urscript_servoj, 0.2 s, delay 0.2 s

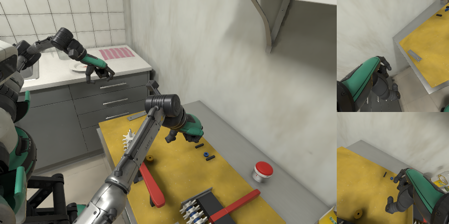R joints 133 59 -107 102 91 -65 50, 570 -214 189, -1 20 -98, 100 -3 -1, 28, tips 16 16 108, 16 74 108, 7 43 75, -10 40 66, -22 39 60. L joints 127 74 -83 132 87 -90 57, 418 219 210, 0 0 -100, -100 0 0, 28, tips 16 -17 107, 16 -77 107, 6 -44 74, -10 -40 66, -22 -39 60. Torso joints 215. Base. Camera 299 -564 613, 42 69 -59, 87 -49 6
servoj([2.3229, 1.0346, -1.8699, 1.7780, 1.5799, -1.1418, 0.8746]) # right
rq_move(181) # right
set_thumb([0.016, 0.016, 0.108]) # right
set_index([0.016, 0.074, 0.108]) # right
set_middle([0.007, 0.043, 0.075]) # right
set_ring([-0.010, 0.040, 0.066]) # right
set_little([-0.022, 0.039, 0.060]) # right
servoj([2.2150, 1.2936, -1.4509, 2.2951, 1.5126, -1.5704, 0.9977]) # left
rq_move(181) # left
set_thumb([0.016, -0.017, 0.107]) # left
set_index([0.016, -0.077, 0.107]) # left
set_middle([0.006, -0.044, 0.074]) # left
set_ring([-0.010, -0.040, 0.066]) # left
set_little([-0.022, -0.039, 0.060]) # left
set_torso([0.215])
set_base([0.000, 0.000, 0.0000])

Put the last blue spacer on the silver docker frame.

servoj([2.1428, 0.8863, -1.9360, 1.4832, 1.5871, -0.9183, 0.7093]) # right
rq_move(224) # right
set_thumb([0.017, 0.026, 0.105]) # right
set_index([0.017, 0.065, 0.105]) # right
set_middle([0.007, 0.043, 0.073]) # right
set_ring([-0.010, 0.040, 0.065]) # right
set_little([-0.021, 0.039, 0.059]) # right
servoj([2.2213, 1.2927, -1.4451, 2.2925, 1.5203, -1.5763, 0.9961]) # left
set_thumb([0.016, -0.018, 0.107]) # left
set_index([0.016, -0.076, 0.108]) # left
set_ring([-0.010, -0.040, 0.065]) # left
set_little([-0.021, -0.039, 0.060]) # left
set_torso([0.212])
